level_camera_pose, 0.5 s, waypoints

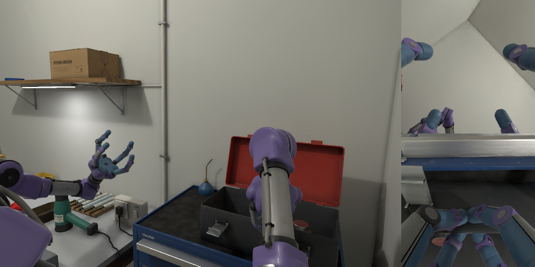R 211 360 625, 17 93 32, -32 -26 91, 7, tips 0 -13 177, 12 -3 178, -2 14 178, -12 2 179. L -345 208 1005, 60 -79 -12, -72 -60 35, 136, tips 0 77 179, 78 0 179, 0 -78 179, -78 0 179. Camera 1433, 0 15 99, 100 -1 0
R553590406517593532468474591007t500500500i500500500m500500500r500500500 L414552501560421488428440535136t500500500i500500500m500500500r500500500

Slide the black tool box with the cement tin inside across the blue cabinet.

R552590419517593533467474591000t499514492i478512486m502475483r527493482 L414552501560421489428440535136i501500500m500500499
